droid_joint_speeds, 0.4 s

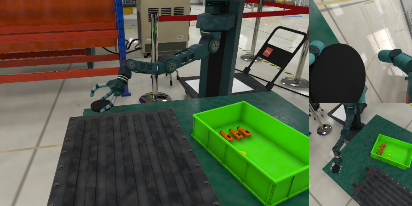R joints 21 72 36 23 -66 60, 812 -282 622, 65 -56 -52, -37 -82 43, 103, tips 0 -71 152, 35 20 153, -58 34 153. Torso joints 164. Camera 1565 612 1184, -73 -51 -46, -57 82 -1

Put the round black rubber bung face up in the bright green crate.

[0.00, 0.01, -0.01, 0.00, 0.00, 0.00, 0.39, 0.000, -0.003, 0.000, 0.003, 0.001, 0.000, -0.003, 0.003, 0.000, 0.074]
